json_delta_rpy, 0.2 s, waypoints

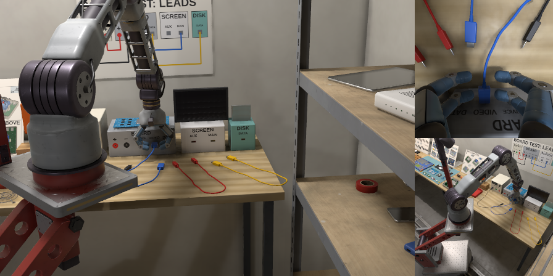R 725 309 840, 0 0 -100, -74 67 0, 35, tips 19 -26 131, 18 25 131, -18 26 130, -18 -26 130. Base. Camera -303 -957 1437, 68 66 -33, 69 -72 -3

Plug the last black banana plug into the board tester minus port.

{"arm": {"position": {"x": -0.8, "y": -0.3, "z": -1.1}, "rotation": {"roll": -0.1, "pitch": -0.1, "yaw": -0.7}, "grip": 0.30, "thumb": {"thumb_x": 0.0, "thumb_y": -1.7, "thumb_z": 0.1}, "index": {"index_x": 0.0, "index_y": 1.0, "index_z": 0.0}, "middle": {"middle_x": 0.0, "middle_y": 1.0, "middle_z": 0.0}, "ring": {"ring_x": 0.0, "ring_y": -1.3, "ring_z": -0.3}}, "base": {"forward": -0.1, "left": 0.1, "turn_left": 0.0}}
